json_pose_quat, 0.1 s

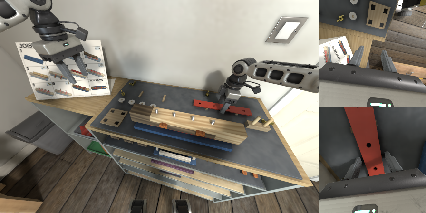R 514 -321 30, 0 0 -100, -97 26 0, 64. L 482 302 220, 0 0 -100, -97 26 0, 48. Base. Head 0 45. Camera 121 0 420, 71 0 -71, 0 -100 0
{"right": {"position": [0.514, -0.321, 0.030], "rotation": [0.000, 0.608, -0.794, 0.001], "gripper": 0.064}, "left": {"position": [0.482, 0.302, 0.220], "rotation": [0.000, -0.608, 0.794, 0.001], "gripper": 0.048}, "base": [0.000, 0.000, 0.000], "head": [-0.001, 0.786]}

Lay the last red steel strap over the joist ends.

{"right": {"position": [0.514, -0.321, 0.031]}}
